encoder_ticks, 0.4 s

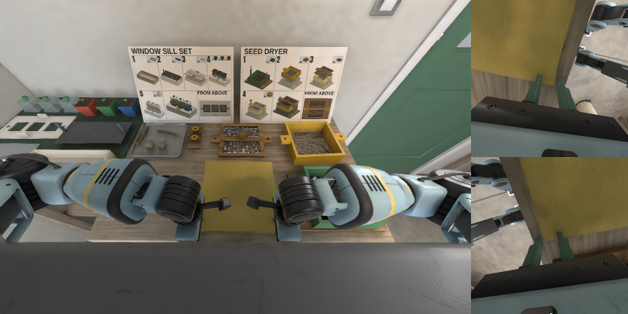R joints 81 38 -89 134 59 -94 6, 293 -124 24, 0 0 -100, 100 -3 0, 30. L joints 88 35 -96 132 61 -89 8, 294 109 24, 0 0 -100, -100 3 0, 30. Torso joints 439. Base. Head 0 54. Camera 169 0 542, 59 0 -81, 0 -100 0
2975,2477,1031,3570,2722,982,2121,30,3053,2441,954,3555,2746,1033,2136,30,439,0,0,2048,2049,2662

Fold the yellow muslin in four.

2962,2472,1022,3553,2703,993,2118,30,3039,2445,941,3544,2724,1046,2123,30,439,0,0,2048,2048,2662
